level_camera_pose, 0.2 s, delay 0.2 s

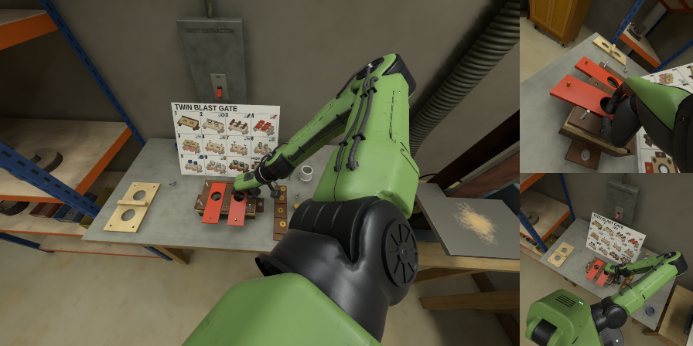R -54 573 337, -4 100 2, -99 -4 14, 1, tips 18 34 106, 19 55 108, 7 45 63, -10 43 56. Base. Head -49 52. Camera 628, 0 78 62, 100 0 0
R487643334496600502401496514001t500500500i500500500m500500500r500500500 B500500500 E500500

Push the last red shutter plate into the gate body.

R487643334496600502401496514010t500495501i499509500m500499506r500499505
